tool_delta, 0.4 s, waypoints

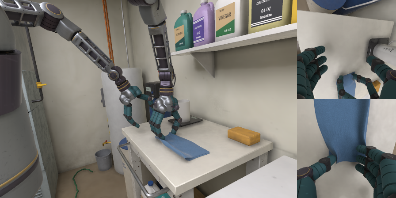R 74 391 923, -8 100 -4, -91 -9 -42, 67, tips 0 -50 231, 37 44 234, 0 45 234, -37 44 234. L -61 314 1073, 42 88 19, 80 -47 38, 139, tips 0 86 232, 37 -82 235, 0 -82 235, -37 -82 235. Camera 424, -2 18 98, 100 9 0

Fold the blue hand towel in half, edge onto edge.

R500501501499500500509t500495502i500506500m500505500r500505500 L500500500500500500501t500499500i500500500m500500500r500500500
